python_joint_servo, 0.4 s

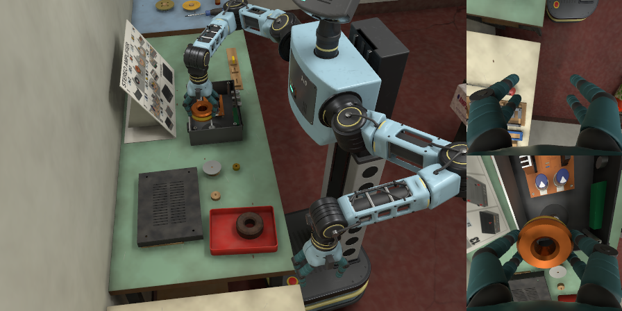R joints 54 71 -60 129 78 -93 -106, 375 -256 944, 1 0 -100, -94 34 -1, 69, tips 19 -42 131, 19 44 131, -19 42 131, -19 -40 131. L joints 69 126 -74 129 98 -81 3, 246 479 1001, 0 0 -100, -100 2 0, 76, tips 19 46 131, 19 -46 131, -19 -46 131, -19 46 132. Torso joints 720. Base. Camera 561 986 2030, -16 -67 -73, -96 27 -4
right.servo_j([0.947, 1.237, -1.054, 2.243, 1.357, -1.619, -1.848])
right.gripper.move(0.069)
right.move_thumb(0.019, -0.042, 0.131)
right.move_index(0.019, 0.044, 0.131)
right.move_middle(-0.019, 0.042, 0.131)
right.move_ring(-0.019, -0.040, 0.131)
left.servo_j([1.199, 2.203, -1.296, 2.260, 1.717, -1.411, 0.052])
left.gripper.move(0.076)
left.move_thumb(0.019, 0.046, 0.131)
left.move_index(0.019, -0.046, 0.131)
left.move_middle(-0.019, -0.046, 0.131)
left.move_ring(-0.019, 0.046, 0.132)
torso.move(0.720)
base.move(0.000, 0.000, 0.000)

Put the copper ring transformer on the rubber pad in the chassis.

right.servo_j([0.801, 1.306, -1.145, 2.290, 1.212, -1.455, -2.013])
right.gripper.move(0.055)
right.move_thumb(0.019, -0.013, 0.126)
right.move_index(0.019, 0.001, 0.121)
right.move_middle(-0.019, -0.001, 0.119)
right.move_ring(-0.019, 0.001, 0.119)
left.servo_j([1.198, 2.201, -1.297, 2.259, 1.715, -1.409, 0.053])
left.gripper.move(0.075)
left.move_thumb(0.019, 0.046, 0.130)
left.move_middle(-0.019, -0.046, 0.130)
